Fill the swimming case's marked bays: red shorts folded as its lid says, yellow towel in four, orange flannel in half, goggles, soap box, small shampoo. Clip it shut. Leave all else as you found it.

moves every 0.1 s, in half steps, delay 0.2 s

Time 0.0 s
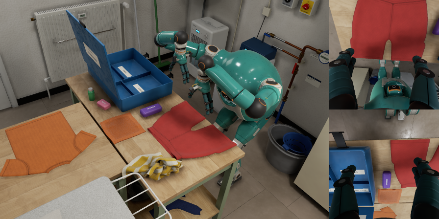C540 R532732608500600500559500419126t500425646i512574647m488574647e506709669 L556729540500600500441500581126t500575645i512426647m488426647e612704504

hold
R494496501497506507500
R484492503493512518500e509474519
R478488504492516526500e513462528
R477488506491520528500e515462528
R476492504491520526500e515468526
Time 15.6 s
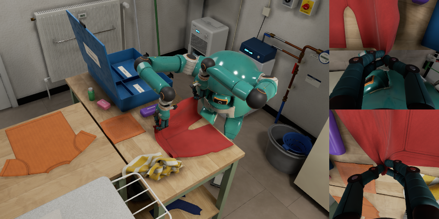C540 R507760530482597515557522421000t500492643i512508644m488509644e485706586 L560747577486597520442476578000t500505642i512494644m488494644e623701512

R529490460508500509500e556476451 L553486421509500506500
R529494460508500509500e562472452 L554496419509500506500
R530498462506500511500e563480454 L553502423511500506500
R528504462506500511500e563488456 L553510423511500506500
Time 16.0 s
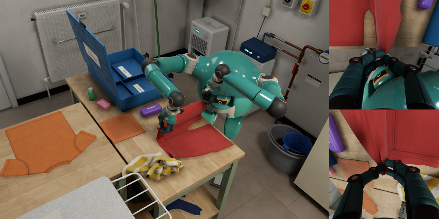C540 R514758521475594521554532422000t500492643i512508644m488509644e497701576 L573742559479594528444465575000t500505642i512494644m488494644e646707504

R524508463508502509500e561502456 L552518428509500506500
R520510466508502509500 L549526432510500508500
R521516468506500511500m500480490 L545534437510500508500
R519522468506500511500 L542542442511500506500
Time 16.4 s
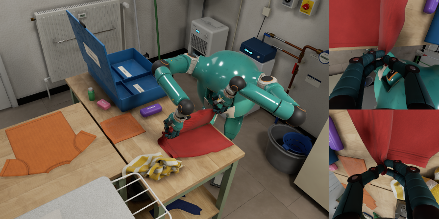C540 R519758514469591526550539423000t500492643i512508644m488509644e510701566 L582745545475590535446457572000t500505642i512494644m488494644e667716503

R517524472506502509500 L537542448509500506500
R509516482505500505500 L523526469
L508508490502500502500
hold
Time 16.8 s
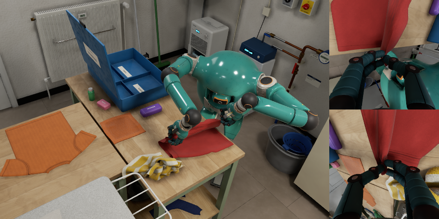C540 R522763507463588531547546425000t500492643i512508644m488509644e520706560 L591753534470586541449449569000t500505642i512494644m488494644e681723506

hold
hold
hold
hold
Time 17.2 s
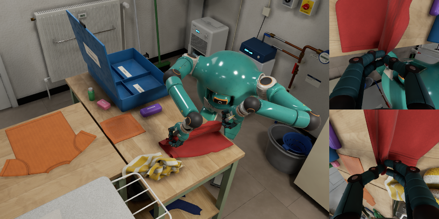C540 R522763507463587531547547425000t500492643i512508644m488509644e521706560 L591753534469586542449448569000t500505642i512494644m488494644e681723506

hold
R501508496501500504500 L503516491502500502500
R503514493503502508500 L505530483507502505500
R503518491507502507500 L506536479509500506500
R503516491507502507500 L506534479507500507500
R503516491505502507500 L502532479507500507500
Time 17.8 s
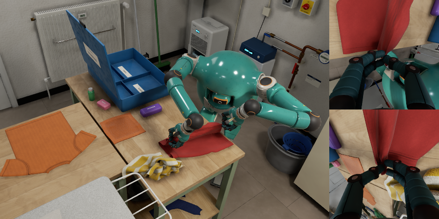C540 R523765506460586533545550426000t500492643i512508644m488509644e524709558 L592757531468583545451445567000t500505642i512494644m488494644e684726507

R503516491505500507500 L502532479507500505500e509512504
R503520493505500507500 L500536480507500505500
R505522495506500509500 L501540482507500507500
R506524497506502509500 L501544486507500507500
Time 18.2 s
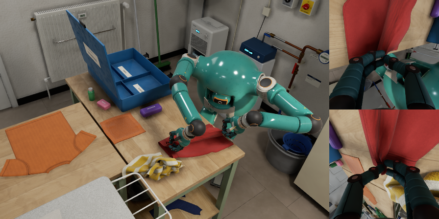C540 R523768505457582538542555428000t500492643i512508644m488509644e531714555 L592764527465579549453439564000t500505642i512494644m488494644e686730508

R506522497505502507500 L502542487507500505500
R502512498m500480490 L501526492
R500506498502500502500 L500510498
hold
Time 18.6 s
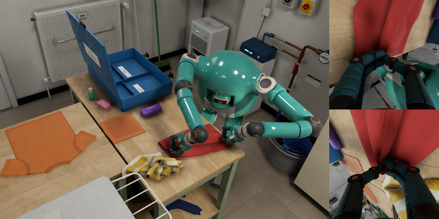C540 R524773504453578541537560429000t500492643i512507644m488509644e537720553 L592773524461575554456434561000t500505642i512494644m488495644e688735509

hold
hold
hold
R502498500t500523486i500482491m500482491 L502498500t500477486
R502496498t500520489i500485493m500484493 L504496497t500485491i500512494m500512494
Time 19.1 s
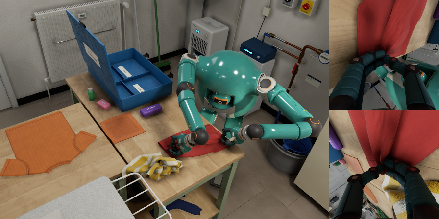C540 R524773504452577542537561430000t500492643i512507644m488509644e538721553 L592774524461575554456434561000t500505642i512494644m488495644e688735509

R502496498t500514493i500490496m500489496 L504494497t500500499i500499500m500499500
R502496498t500501499i500501500m500500501 L504494497t500510503i500491502m500491502
R502496498t500487502i500512502m500511502 L504494497t500517504i500484503m500484503
R504496497t500490503i500509502m500508502 L503496495t500513504i500489503m500489503
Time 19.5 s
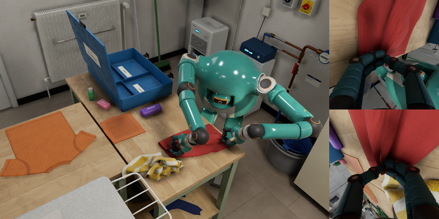C540 R524772503453577542537561430001t500491643i512508645m488509645e540721553 L593773524461575554456434561000t500508642i512491644m488492644e688734509

R505494495496498499500t500486502i500513501m500512501 L505496493t500510501i500491501m500490501
R507494495491498497500t500494501i500506501m500505501 L508494488t500504500i500497500m500496500
R508492497491498496500t500495500i500505500m500505500 L508494488t500503500i500496500m500496500
R507490495491498496500t500497500i500503500m500504500 L508494488t500503500i500497500m500497500
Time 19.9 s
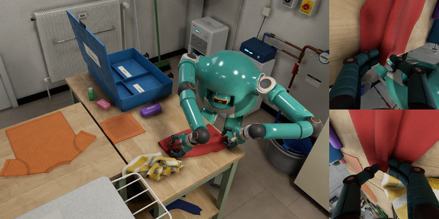C540 R525771503453579539538558428026t500477646i512521647m488521647e538719553 L594771522462575554456434561027t500523646i512479647m488479647e689734509

R509488494491498496500i500503500 L508492488
R509488494489498496500t500498500i500503500m500503500 L508490486t500502500i500497500m500497500
R509478496484496493500 L509480484495500497500m500498500
R512464500480494489500t500498500i500502500m500502500e453444521 L509470484488500492500t500502500i500498500m500498500
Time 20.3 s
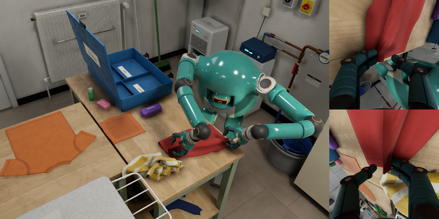C540 R527769501455583532541552425033t500474646i512524647m488524647e534714554 L596770519461575554456434561033t500526646i512476647m488476647e690733510

R512456500477494488500e450440529 L511466484486500490500
R512458500477494488500t500498500i500502500m500502500 L513468483486500490500t500502500i500498500m500498500
R512458498475494488500t500498500 L513468481486500488500
R510462498477496488500 L512472486486500490500
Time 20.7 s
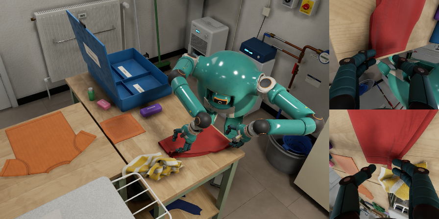C540 R530761501460590516548536420037t500472646i512526647m488526647e524703560 L598763515466582546452443566037t500528646i512474647m488473647e689728509

R506474499486498492500 L506482491491500494500
hold
hold
R500500500
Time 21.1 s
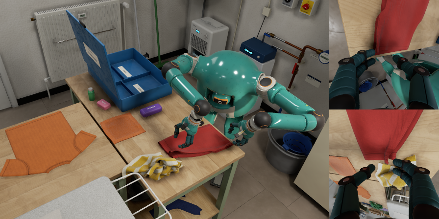C540 R531755500465593506552525418039t500471646i512527647m488527647e518698563 L600759513470586541449450570039t500528646i512472647m488472647e688725509

R498500502500498500500i500501500m500501500
R497502505502486498500 L502496498498500498500
R493506505505474493500t500499500i500501500m500502500 L503490493495500497500
R491508508505468493500i500501500 L503486491493500495500
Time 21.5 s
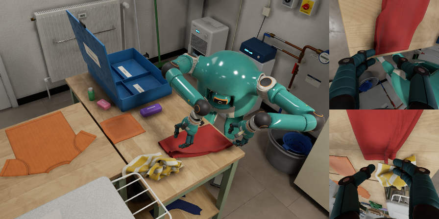C540 R531756500465594505555525420040t500471646i512528647m488528647e517698564 L600759513471587540449450570039t500528646i512472647m488472647e688725509

R492508510505466493500t500498500i500501500e472496515 L501486492493500495500
R496506509505466493500t500499500i500501500e475494517 L503486491495500497500
R496506509505468493500t500499500i500502500m500501500 L503486491495500497500
R494506509505468493500 L503486491495500495500
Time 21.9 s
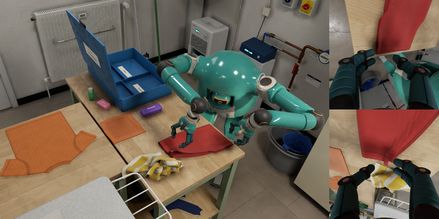C540 R530757502470595500574524437042t500469646i512529647m488529647e511698567 L601756511473589536447455572039t500528646i512472647m488472647e686724508

R494508509505468493500t500499500m500501500 L501486492493500495500
R493506507505468493500t500499500 L503484491493500495500
R493506507507468493500t500498500i500501500m500502500 L504484491495500495500
R495506507507468493500 L503486491495500497500
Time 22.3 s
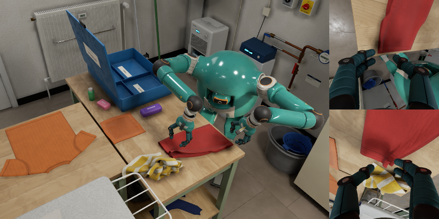C540 R528759504475597497588522458044t500469646i512530647m488530647e506699570 L601753509477592532446460574039t500528646i512472647m488472647e684722508

R496508509505468493500i500502500 L503488491493500497500
R496508509505466493500i500501500 L503486491493500495500e496484501
R494506509505468493500t500499500i500501500m500501500 L505486493495500495500
R494506509505468493500i500501500 L504486491495500495500
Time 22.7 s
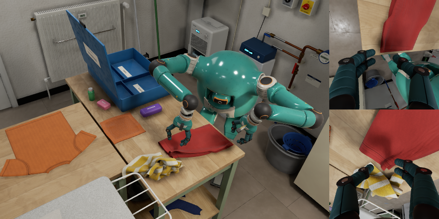C540 R528760506481598495597518481047t500467646i512532647m488532647e501701573 L602750507479594528445465576039t500528646i512472647m488472647e683719507

R494508509505468493500t500498500i500502500m500502500e482504513 L504488489493500495500
R496508509505468493500t500499500e486500513 L504486489493500495500
R494506509505468493500t500499500e484508511 L504486491495500497500
R493504507505468493500t500499500e484510511 L505488493495500497500
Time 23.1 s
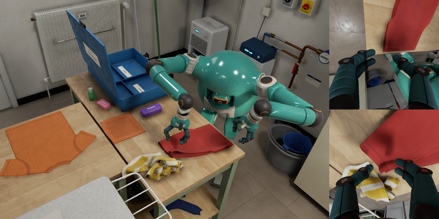C540 R526762508487599495599513505050t500466646i512533647m488533647e497702575 L603747505483596524444470577039t500528646i512472647m488472647e682717507

R491506508505468493500t500498500i500501500m500501500 L503488491493500495500
R494508509505468493500 L503486491493500495500
R495508507505466493500i500502500m500502500 L503486491495500495500
R493506507505466493500 L503488493495500495500
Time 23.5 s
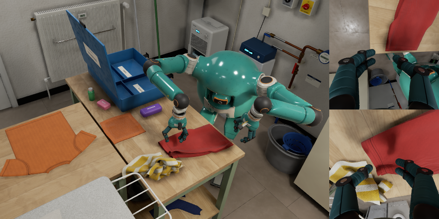C540 R525763510493600496595508530052t500465646i512534647m488534647e494704578 L604745503485597520443475578039t500528646i512472647m488472647e680716507

R491508508505468493500t500499500 L503490493493500495500
R493508507505468493500 L503488491493500497500
R495508507505470495500 L504486491495500497500
R497504505504482497500
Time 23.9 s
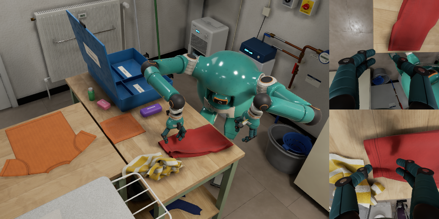C540 R524765511500600499584501555054t500464646i512535647m488535647e491707579 L605742501489598515442481579039t500528646i512472647m488472647e679714507

L500498498
hold
R500500500500500500500
R500502500
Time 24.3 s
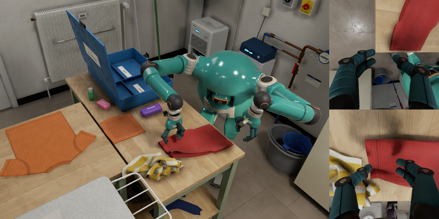C540 R524765512500600500581500559054t500464646i512535647m488535647e491708579 L605741500489598515442482579039t500528646i512472647m488472647e678714506

R502510498
R503520495e505502493
R505524493
R507524493
R507524495
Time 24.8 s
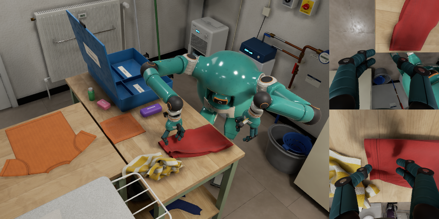C540 R524768511500600500581500559054t500464646i512535647m488535647e491708578 L605741500489598515442482579039t500528646i512472647m488472647e678714506

R507522493
R508514490
R512506486
R513502483
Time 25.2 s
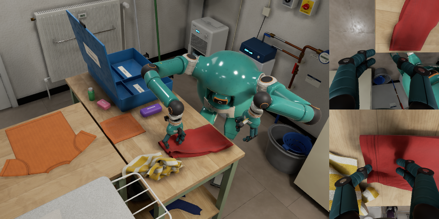C540 R525773510500600500581500559054t500464646i512535647m488535647e492711576 L605741500489598515442482579039t500528646i512472647m488472647e678714506

R511500484
R511500484
R512500486
R510500486
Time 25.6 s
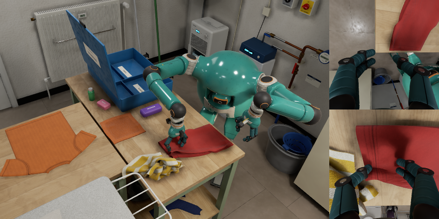C540 R528773506500600500581499559054t500464646i512535647m488535647e496712573 L605741500489598515442482579039t500528646i512472647m488472647e678714506

R509500484
R509500484
R510500486
R506500491
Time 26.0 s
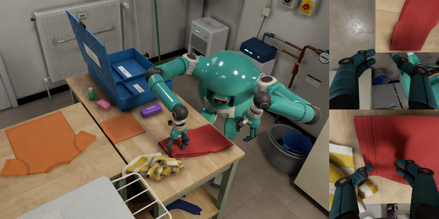C540 R530773503500600500581499559054t500464646i512535647m488535647e499712570 L605741500489598515442482579039t500528646i512472647m488472647e678714506

hold
hold
hold
R495500507
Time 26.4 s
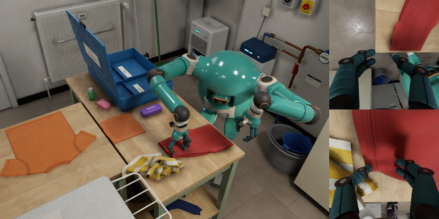C540 R531773501500600500581499559054t500464646i512535647m488535647e500713569 L605741500489598515442482579039t500528646i512472647m488472647e678714506

R494500513
R493500516
R492500514
R494506511
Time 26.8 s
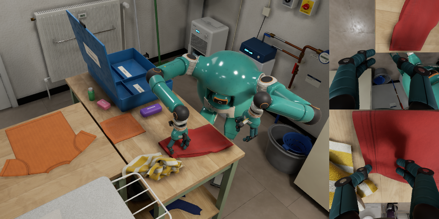C540 R530773503500600500581500559054t500464646i512535647m488535647e498712571 L605741500489598515442482579039t500528646i512472647m488472647e678714506

R497512507e495498505
hold
hold
R500500500
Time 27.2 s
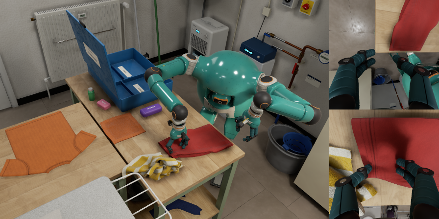C540 R529775505500600500581500559054t500464646i512535647m488535647e497712572 L605741500489598515442482579039t500528646i512472647m488472647e678714507

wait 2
R500504500
R500508500
R500510500
R500510500
R500512500
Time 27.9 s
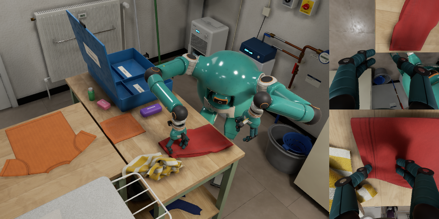C540 R529776505500600500581500559054t500464646i512535647m488535647e496713572 L605741500489598515442482579039t500528646i512472647m488472647e678714507

R500512500t500499500
Ri500501500m500501500
hold
hold
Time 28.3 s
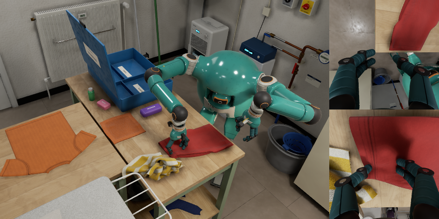C540 R530776505500600500581500559054t500464645i512535646m488535647e496713572 L605741501489598515442482579039t500528646i512472647m488472647e678714507

Rt500503500i500498500m500497500
Rt500510499i500492499m500492499
Rt500516497i500488498m500487498
Rt500516497i500487498m500487498
Rt500514497i500488498m500488498
Rt500507499i500492499m500493499
Rt500502500i500496500m500497500
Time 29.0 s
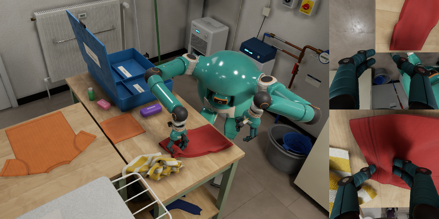C540 R530777505500600500581500559029t500478643i512525645m488524645e496713572 L605741500489598515442482579039t500528646i512472647m488472647e678714506

R498508500t500495502i500502501m500502501
Rt500491503i500506502m500507502
Rt500490503i500507502m500508502
Rt500489503i500508502m500508502
Rt500490503i500507502m500507502
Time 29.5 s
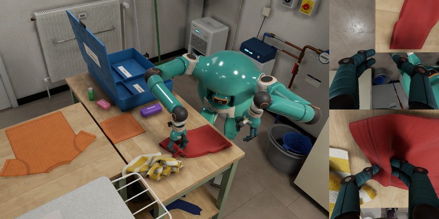C540 R530777505500600500581500559026t500479643i512523645m488522645e496713572 L605741501489598515442482579039t500528646i512472647m488472647e678714507

Rt500490503i500506502m500507502
Ri500505501m500506501
Rt500500501i500499500m500499500
Rt500508498i500493498m500493498
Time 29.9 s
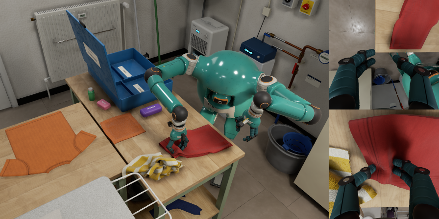C540 R530776505500600500581500559040t500471645i512528647m488528647e496713572 L605741501489598515442482579039t500528646i512472647m488472647e678714507

R498512500t500514496i500489497m500488497
R500510502t500516495i500488497m500488497
Rt500518494i500486496m500486496
R500508500t500511497i500489498m500490498
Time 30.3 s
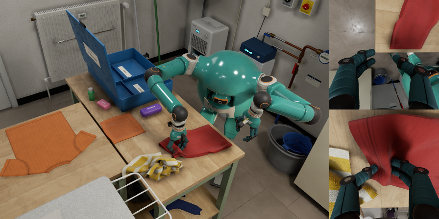C540 R530777505500600500581500559019t500483642i512520644m488519644e496713572 L605741500489598515442482579039t500528646i512472647m488472647e678714507

Rt500503500i500494500m500495500
R498508500t500498502i500498501m500499501
Rt500497502i500499501m500500501
Rt500496503i500501502m500501502
Ri500501501
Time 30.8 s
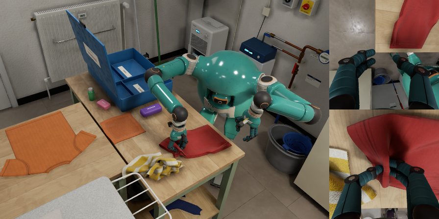C540 R530777505501600500581500559009t500488642i512514645m488514644e496713572 L605741501489598515442482579039t500528646i512472647m488472647e678714507

R498512498t500494503i500503501m500503501
R498512498t500492503i500505501m500506501
Rt500491503i500506502m500506502
R498510500t500490504i500506502m500506502
Rt500489504i500506502m500506502
Rt500497502i500501501m500501501
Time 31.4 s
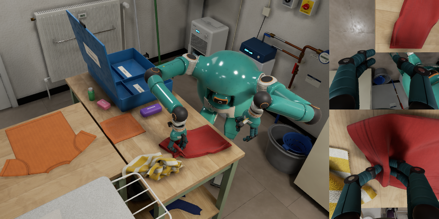C540 R530777505500600500581500559014t500485643i512517645m488517645e496713572 L605741501489598515442482579039t500528646i512472647m488472647e678714507

Rt500502500i500497500m500497500
R498512500t500507498i500493498m500493498
R498510500t500508498i500492498m500492498
Rt500512495i500489496m500489496
